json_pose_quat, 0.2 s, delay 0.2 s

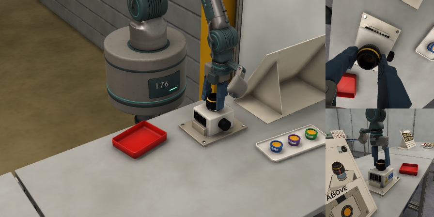R 510 12 113, 0 -1 -100, 99 15 0, 54. Base. Camera 1738 -910 1082, -73 42 -54, 50 86 -1
{"arm": {"position": [0.510, 0.012, 0.113], "rotation": [0.005, 0.651, 0.759, -0.002], "gripper": 0.054}, "base": [0.000, 0.000, 0.000]}

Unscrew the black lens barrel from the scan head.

{"arm": {"position": [0.505, 0.025, 0.119], "rotation": [0.002, 0.539, 0.842, -0.001], "gripper": 0.044}}
